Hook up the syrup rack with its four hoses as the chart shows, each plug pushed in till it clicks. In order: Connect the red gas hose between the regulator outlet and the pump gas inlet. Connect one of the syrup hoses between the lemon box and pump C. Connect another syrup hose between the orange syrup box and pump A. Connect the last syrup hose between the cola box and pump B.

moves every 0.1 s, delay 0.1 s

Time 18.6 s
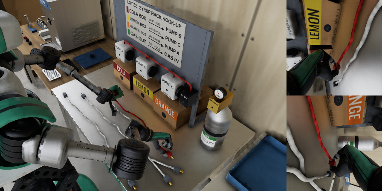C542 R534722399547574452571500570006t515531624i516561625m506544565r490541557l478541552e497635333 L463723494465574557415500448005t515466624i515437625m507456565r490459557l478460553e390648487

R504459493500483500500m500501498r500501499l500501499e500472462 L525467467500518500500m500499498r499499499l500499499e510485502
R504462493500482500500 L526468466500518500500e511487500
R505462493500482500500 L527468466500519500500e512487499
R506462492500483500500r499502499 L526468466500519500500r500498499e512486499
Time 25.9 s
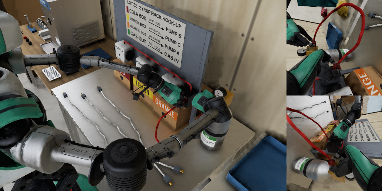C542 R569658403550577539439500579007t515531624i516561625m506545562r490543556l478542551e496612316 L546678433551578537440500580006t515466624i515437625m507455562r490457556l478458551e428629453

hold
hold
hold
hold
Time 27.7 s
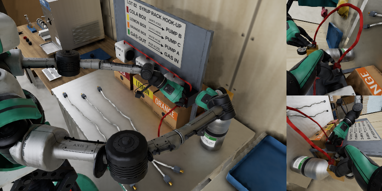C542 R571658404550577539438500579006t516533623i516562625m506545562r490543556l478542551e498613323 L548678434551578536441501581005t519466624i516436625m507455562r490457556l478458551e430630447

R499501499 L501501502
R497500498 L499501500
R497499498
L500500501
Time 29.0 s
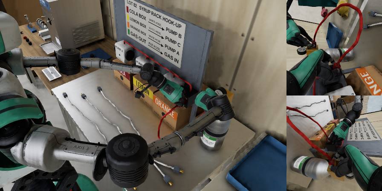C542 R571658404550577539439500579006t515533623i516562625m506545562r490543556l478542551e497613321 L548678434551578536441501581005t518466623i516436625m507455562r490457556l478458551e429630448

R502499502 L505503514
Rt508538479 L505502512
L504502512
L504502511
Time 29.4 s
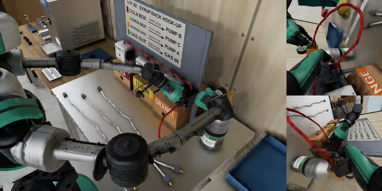C542 R571658404550577539439500579006t516532623i516562625m506545562r490543556l478542551e497613321 L549678435551578536441501581005t518465623i516436625m507455562r490457556l478458551e430630446

R501500501 L502501507
R500500501 L499501503e497496510
R499500500 L498501500
R498500500 L497501498
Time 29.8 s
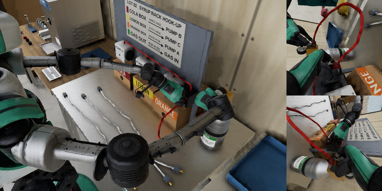C542 R571658404550577539439500579006t516532623i516562625m506545562r490543556l478542551e497613320 L548678435551578537441501580005t517465623i515436625m507455562r490457556l478458551e429629449

R498500500 L497501498
hold
hold
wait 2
R497499499 Lt508461479
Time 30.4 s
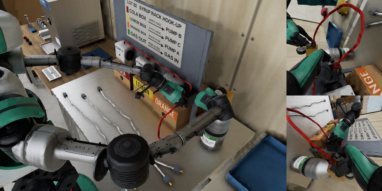C542 R571658404550577539439500579006t516532623i516562625m506545562r490543556l478542551e497613320 L548679435551578537440501580005t515465623i515435625m507455562r490457556l478458551e429629450

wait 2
Rt505530487i506469485 Lt506469486i507535485
Rt502511497i502489497 Lt502489497i502513497
R498498499t500499500i500501500 L499499499t500501500i500499500
Ri500501500
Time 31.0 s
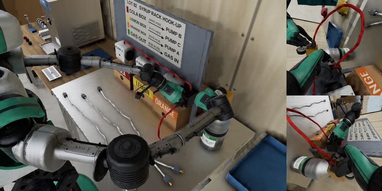C542 R571658404550577539439500579009t515530624i516563625m506545562r490543556l478542551e497613319 L548679434551578537440500580008t515467624i515435626m507455562r490457556l478458551e429629450

Rt501499500i500502500 Lt500501499i500498499
Rt501499500i500502500 Lt500501499i500498499
Rt500494500i500506500m500500502r500499501l500499501 Lt500506500i500495500m500501502r500501501l500501501
R500500500t500493500m500499506r500499502l500500503 Lt500509500i500494500m500501506r500501502l500501504
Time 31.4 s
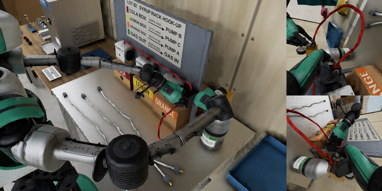C542 R570658404550577539439500579014t516527624i515567625m506545563r490543556l478542551e497613319 L548679434551578537440500580012t514470623i515431625m507455563r490457556l478459551e429629450

Rt499495500r500498506l500499504 Lt500507501i500498500m500500507r500502506l500501503
Rt500499500m500500506r500499504l501498506 Li500501500m500500506r500501504l501502503
Rm500500506r500499506 Lm500500506r500501506l501501504
R500499500r500499505l500500502 Lt501500500m500501504r500501505l501501504
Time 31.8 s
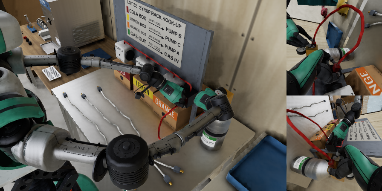C542 R571658404550577539439500579019t515523624i515571625m506544571r490541562l478540557e497613319 L548679434551578537440500580020t514477624i515429625m507456571r490459562l478461556e429629450

R501499501m500499503r500499503l500500502 L500498500m499500502r500501503l500499503
R500496500r500500502 L499493499m499500501r500500502l500500502
R498493499m500500501 L497486497m500500501
R494486497l501499501 L490479492
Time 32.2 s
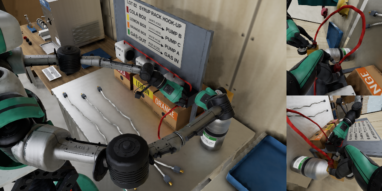C542 R571656404550577539439500579019t515523624i516571625m506543574r490540566l478540559e497613319 L547676434551578537440501580019t515477624i515429625m506457573r490460566l478461560e428628452

R490480494 L480476487
R482478486 L465482490501496500500
R475481477500501500500 L454491496500492500500
R473489466500504500500 L449500506500488500500
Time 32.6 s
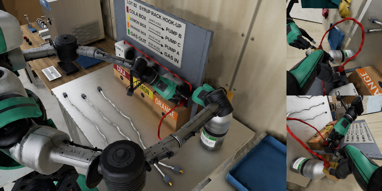C542 R564648399551577538439500580019t515523624i516571625m506544574r490540566l479539560e493611309 L534669430549577541436500577019t515477624i515429625m506457574r490460566l478461560e422620467

R477496458500506500500 L450505515500486501500
R482500454500508500500 L452509521500484501500e473498531
R487501453500509501500 L452510522500484501500
R489505453500510501500 L451509523501484501500
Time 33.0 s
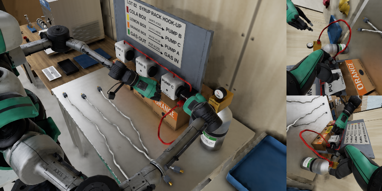C542 R556648380555577533449500586019t515523624i516571625m506544574r490540566l479539560e481615291 L513671438540577550421501562019t515477624i515429625m506457574r490460566l478461560e410620481

R490509454500511500500 L450509523501483501500
R488516457500512500500 L451511525501483501500
R486523460500512500500 L452512527501483501500e474503517
R484530467500513500500e464517478 L453512528501483501500
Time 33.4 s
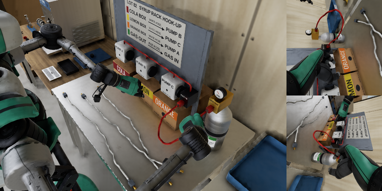C542 R551654361560576523464500593019t515523624i516571625m506544574r490540566l479539560e467620278 L492675449527577558409500542019t515477624i515429625m506457574r490460566l478461560e398622490

R482535475500513500500e466515481 L455511529501483501500
R482538483500513500500 L457513528501483501500
R482542488499512500500 L458517528501483502500
R483543494500511499500 L457517528501483501500
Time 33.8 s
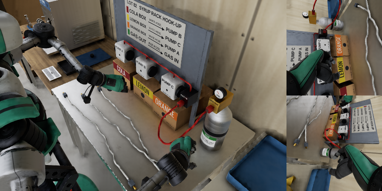C542 R543670352564576511482500598019t515523624i516571625m506544574r490540566l479539560e454624272 L474681461512576563402500519019t515477624i515429625m506457574r490460566l478461560e387625496

R485546497500511499500 L456517528501483501500e473506508
R485546498500511500500 L455517530501483501500e471505507
R485546499500511500500e500501500 L456517531501483501500e469505506
R486545502500510500500e500515502 L458518530501483501500e471506504
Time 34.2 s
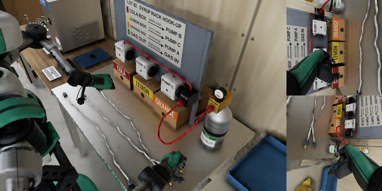C542 R537690351565576500499500600019t515523624i516571625m506544574r490540566l479539560e452623271 L455688473496576565400500495019t515477624i515429625m506457574r490460566l478461560e373627499

R488542505500510499500e498528503 L462517528501484501500
R492534506500509499500e498529504 L470515522501488501500
R495525507500507499500e504517505 L478511516501491501500
R497519505499506500500e516496506 L482508513501493501500
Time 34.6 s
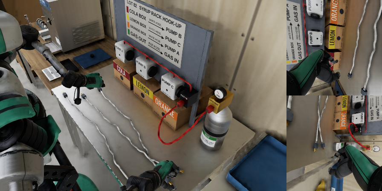C542 R533704353565575493511500599019t515523624i516571625m506544574r490540566l479539560e453633273 L441694483484575564403499477019t515477624i515429625m506457574r490460566l478461560e364629500

R497519505499505500500e526482508 L483509513500493501500
R497520507500505500500e534477513 L482510514500492500500
R498521514501507500500e545478524 L475514519501490500500
R501523521501509499500 L467519525501487500500
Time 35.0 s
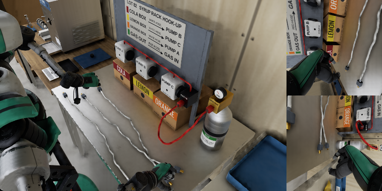C542 R532713356564576486519501598019t515523624i516571625m506544574r490540566l479539560e467625279 L432698489476575562406499465019t515477624i515429625m506457574r490460566l478461560e358630500

R505520531501510499500 L464523530501485500500
R509516536500510499500e548497551 L463526532500484500500
R512510539500509500500e535506546 L468528529500484500500
R514506538500508500500e525511540 L474530525501485500500
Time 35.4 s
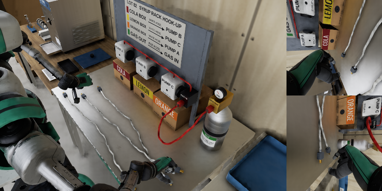C542 R536721370563575478532500595019t515523624i516571625m506544574r490540566l479539560e487623298 L417709502463575555416499445019t515477624i515429625m506457574r490460566l478461560e348631499

R515502536501506500500e518511534 L486531518501488501500
R512503531500505500500e513512528 L496532512501491501500
R508501520500504500500 L502521506500495500500
R503500508 L501509502500498500500
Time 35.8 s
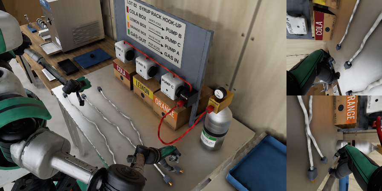C542 R541722382561575473540500592019t515523624i516571625m506544574r490540566l479539560e493627310 L413721507455574550425499434019t515477624i515429625m506457574r490460566l478461560e353636498

hold
hold
hold
hold
